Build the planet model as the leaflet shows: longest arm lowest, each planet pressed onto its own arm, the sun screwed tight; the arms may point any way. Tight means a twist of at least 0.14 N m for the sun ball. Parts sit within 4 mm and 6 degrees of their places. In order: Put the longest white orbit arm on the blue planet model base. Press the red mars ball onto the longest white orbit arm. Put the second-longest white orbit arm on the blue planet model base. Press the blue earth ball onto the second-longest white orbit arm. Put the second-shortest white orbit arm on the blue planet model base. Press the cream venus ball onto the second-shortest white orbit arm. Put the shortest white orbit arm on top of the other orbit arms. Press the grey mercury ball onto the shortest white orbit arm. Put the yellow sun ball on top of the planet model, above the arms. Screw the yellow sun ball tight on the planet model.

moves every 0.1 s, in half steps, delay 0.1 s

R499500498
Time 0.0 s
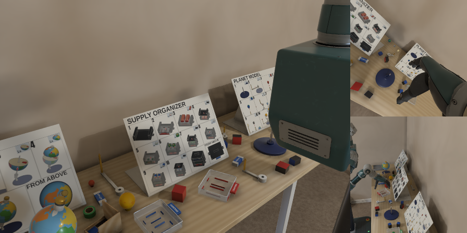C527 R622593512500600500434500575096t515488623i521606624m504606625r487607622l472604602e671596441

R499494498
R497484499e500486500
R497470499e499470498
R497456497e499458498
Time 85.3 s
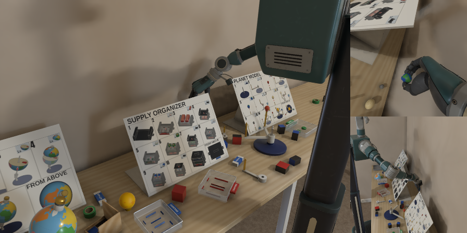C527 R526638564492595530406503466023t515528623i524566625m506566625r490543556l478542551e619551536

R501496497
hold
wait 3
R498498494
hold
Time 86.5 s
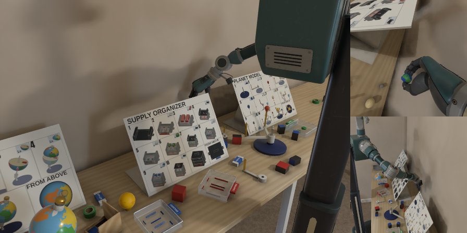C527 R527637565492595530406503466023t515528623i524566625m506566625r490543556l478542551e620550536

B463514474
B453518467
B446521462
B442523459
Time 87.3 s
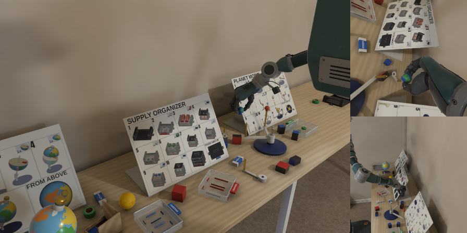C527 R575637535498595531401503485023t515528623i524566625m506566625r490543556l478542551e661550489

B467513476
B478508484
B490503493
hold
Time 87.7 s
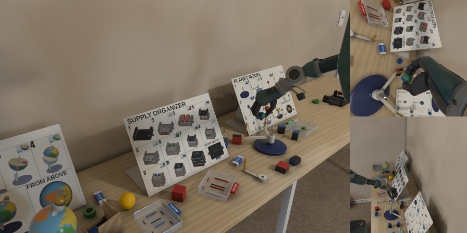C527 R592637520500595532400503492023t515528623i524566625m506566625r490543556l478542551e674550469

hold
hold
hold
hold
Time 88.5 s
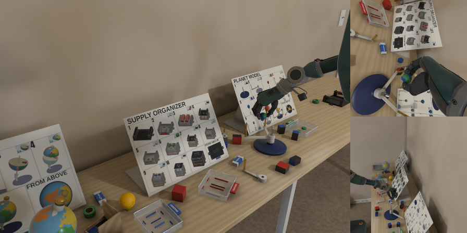C527 R593637521500595531400503492023t515528623i524566625m506566625r490543556l478542551e675550469

R495496497500504500500
R491494499500508500500
R484490503500516500500
R477488507500522500500
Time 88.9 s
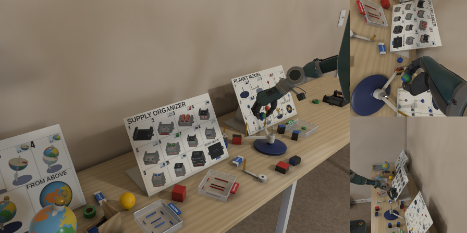C527 R592637521501595531400503495023t515528623i524566625m506566625r490543556l478542551e674550469

R469482514500528500500
R460480519502534499500
R455484518502538499500t500516496m499491496
R459490515500538500500
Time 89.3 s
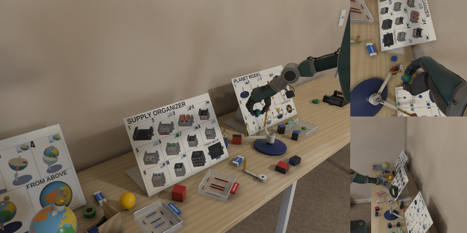C527 R586634525507595530401503515023t515528623i524566625m506566625r490543556l478542551e670552470

R469496510500536500500
R476500505500534500500
R484504501502532499500
R487508498502528499500
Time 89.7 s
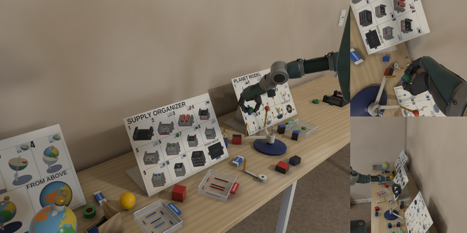C527 R579633528515595527409503541023t515528624i524565625m505565624r490543556l478542551e664559470

R491516497502520499500
R495522497500514500500t502517495m500493497
R497522497
R499516498
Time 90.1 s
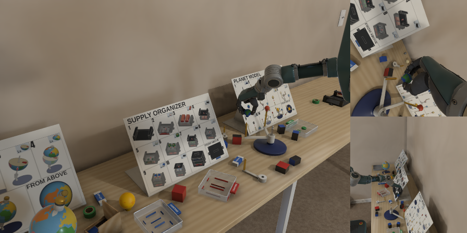C527 R577637528519595524417503555023t515528624i524565625m505565624r490543556l478542551e659564469

R499508496502500499500
hold
hold
hold
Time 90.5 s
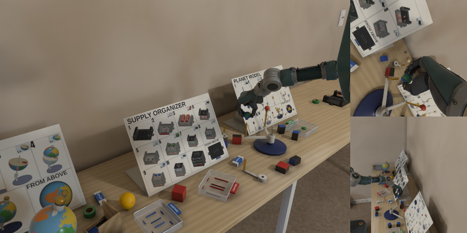C527 R577639528520595524417503556023t515528624i524565625m505565624r490543556l478542551e659565469

hold
hold
R502498499
hold
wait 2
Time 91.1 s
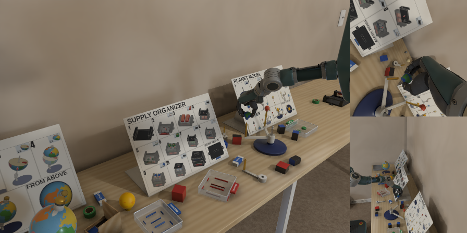C527 R577639528520595524417503556023t515528624i524565625m505565624r490543556l478542551e659565469

R499506496
R499514496
R499518496
R501516496
R501514496
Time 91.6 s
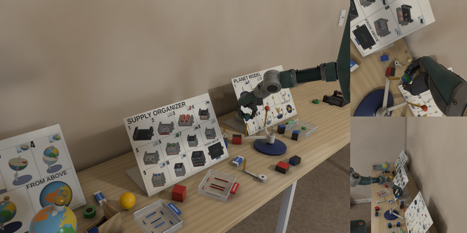C527 R577641528520595524417503556023t515528624i524565625m505565624r490543556l478542551e658566468

R499512496
R499510496
R499510496
R499508498
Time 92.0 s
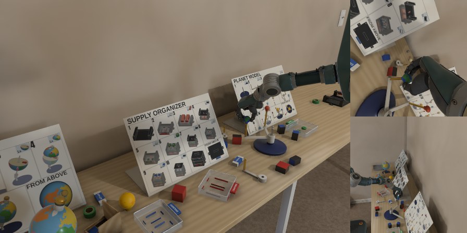C527 R577645528520595524417503556023t515528624i524565625m505565624r490543556l478542551e657568468

R501508497
hold
hold
R501500497
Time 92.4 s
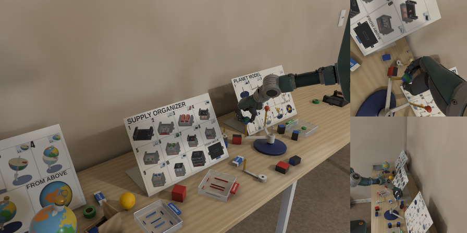C527 R577645528520595525417503556023t514528624i524565625m505566624r490543556l478542551e656568467

R501492497
R501490497
R501488497
hold
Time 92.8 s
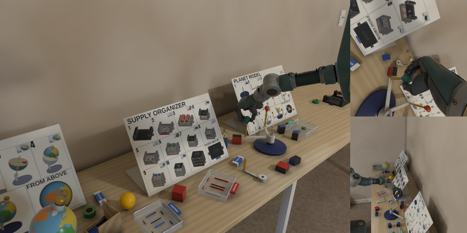C527 R577645528520595524417503556023t515528624i524566625m505566624r490543556l478542551e657568468

R499494498
hold
hold
R497502497
R497506497t501512497i499493498m500495499
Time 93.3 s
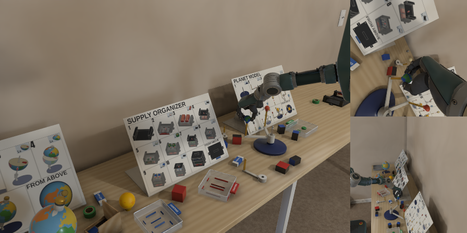C527 R578644528520595524417503556023t515528624i524566625m505566624r490543556l478542551e657567468

Rt500504499i500498499m500498499
Rt500499500i500501500m500500499
Rt500499500i500501500m500501500
Rt500498500i500502500m500502500
Rt500498500i500502500m500502500
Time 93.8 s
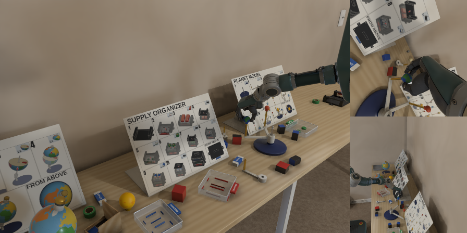C527 R577645528520595524417503556026t515526624i524567625m505567624r490543556l478542551e657568468

Rt500494500i499507500m500506500r500499501l500499501
Rt500492500i499509500m500509500r500499502
Rm501507501r500498506l501498505
Rt500496501i500503500r500499504l501499503
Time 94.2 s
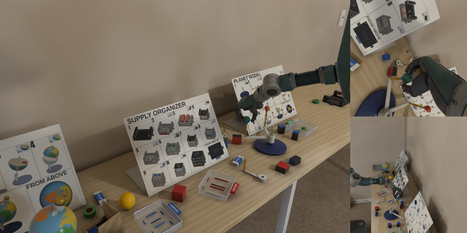C527 R577645528520595524417503556038t515521624i524574625m505573625r490543557l478541551e657568468

Rr500499506l501499506
Rr500499505
Rr500498503l500499504
R499488496r500500502
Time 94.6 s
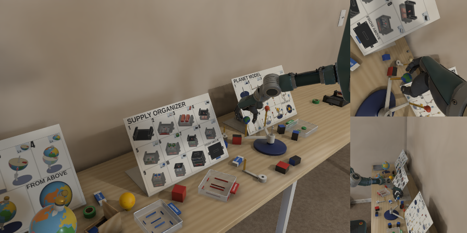C527 R577645528520595524417503556046t515517625i524577625m506577625r490541564l479540558e657568467

R499476496r500500501e507484508
R498464494500504500500
R497462490499508503500
R496468480497516503500
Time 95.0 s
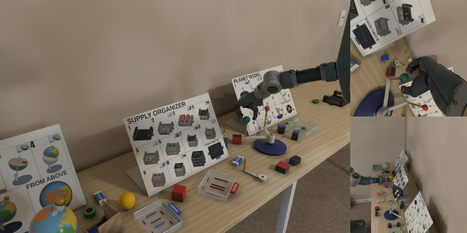C527 R577641528520595524418503557046t515517625i524577625m506577625r490540566l478539560e658566469

R495476470497526503500
R493482463497532503500
R494486460495536504500
R496490455495538506500
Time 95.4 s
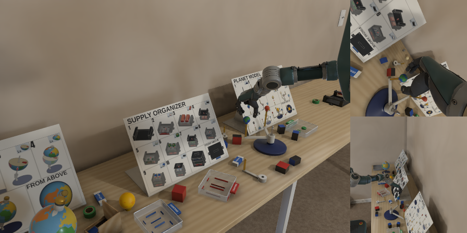C527 R576635522521596518429502570046t515517625i524577625m506577625r490540566l478539560e659567467

R497494451495536506500
R499498448497536505500
R499504444497536505500
R499514437498536507500
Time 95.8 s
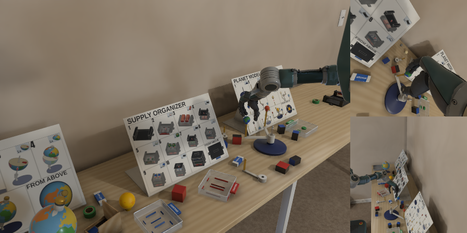C527 R576634512520597510450502587046t515517625i524577625m506577625r490540566l478539560e658572464

R503520434498536507500e495528476
R507530427499536509500
R512536423499536509500
R514540422499536509500
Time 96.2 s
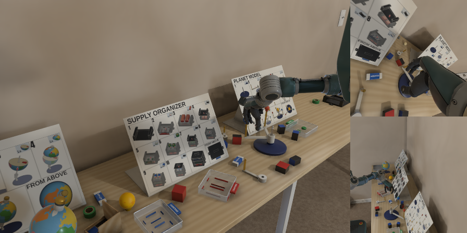C527 R576638498516599503475501597046t515517625i524577625m506577625r490540566l478539560e657578458

R513540427500536508500
R510542432500536508500
R506540437500536508500e488532460
R505536442500538508500
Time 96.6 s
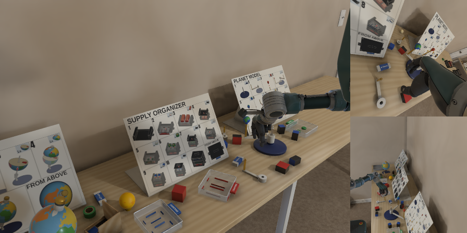C527 R579647483509600499502500600046t515517625i524577625m506577625r490540566l478539560e656587448

R506536444502536506500
R505534448502534506500
R505530455502532506500
R503528463504526505500
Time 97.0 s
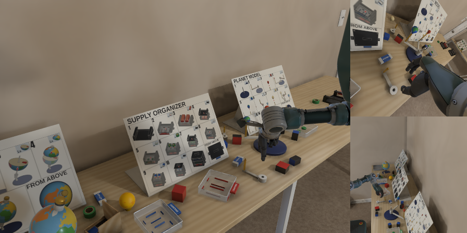C527 R580655471503600499529501596046t515517625i524577625m506577625r490540566l478539560e653594439

R501526470503520503500
R502522480501514502500
R501518489
R501510496
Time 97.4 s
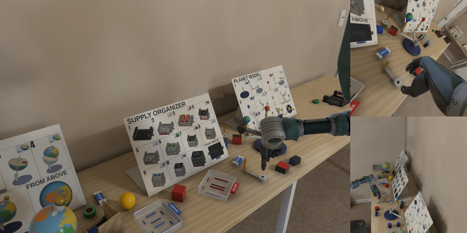C527 R580661465500600500544500590046t515517625i524577625m506577625r490540566l478539560e650597432

hold
hold
R499510498
R499522498
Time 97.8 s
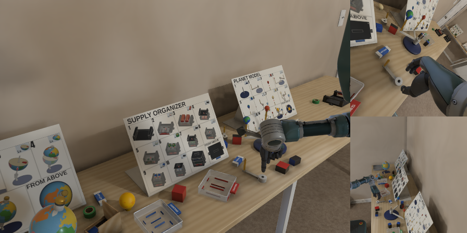C527 R580662465500600500544500590046t515517625i524577625m506577625r490540566l478539560e650598432

R499540496e491504497
R496552495e484506497
R497552497e484506495
R499544498t500504500i500497500m500497500e487504493
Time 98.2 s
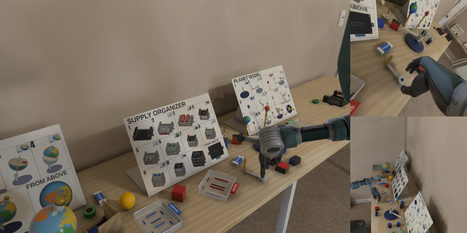C527 R580670465500600499544500590046t515517625i524577625m506577625r490540566l478539560e648598431

R499530498t500509500i500492500m500491500
R499516498t500512500i500488500m500488500
Rt501503499i500499500m500499500
Rt501509498i500496499m500497499r500500499l501500499
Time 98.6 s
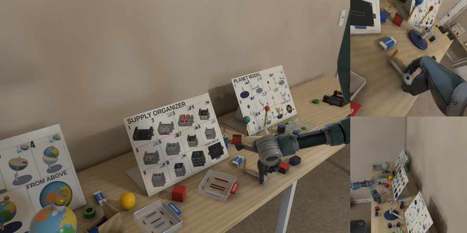C527 R580677465500600500544500590030t515525625i524569625m506569626r490540566l478539560e646599430

Rt501516495i499494498m500493497r500500497l501500497
R501500497t502520494i499490497m500490496
Ri499491498m499490497r500500497l501500497
Rt501514496i499493498m499492497r500500497l501501497
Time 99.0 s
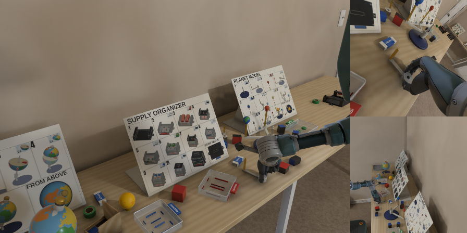C527 R580677465500600500544500590025t515529624i524568625m506568625r490540563l479539557e646599430

Rt501511497i499494499m500494498r500500497
Rr500500497l500500498
R499494498r500500497l500500498
R499484498l500500498
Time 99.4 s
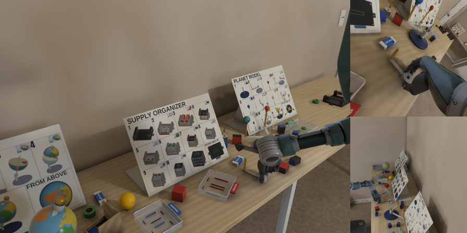C527 R580677465500600500544500590025t515529624i524568625m506568625r491540560l479540554e646599430

R499470496
R499458496r499501499l500501499
R499448498502500499500
R500444500
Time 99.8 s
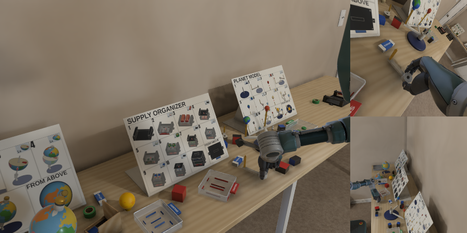C527 R580672464500600500544500590025t515528624i524568625m506568625r490540558l479540552e648599430

R500454500r500501499l500501499e512492513
R499472498t501514497m500493498e508494512
R499486498t501512497m500494498r500502499
hold
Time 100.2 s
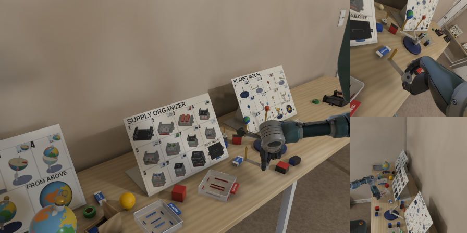C527 R580662465500600500544500590025t515528624i524568625m506568625r490541557l478541551e650597432

hold
hold
R504496505
R508490519
R519480540
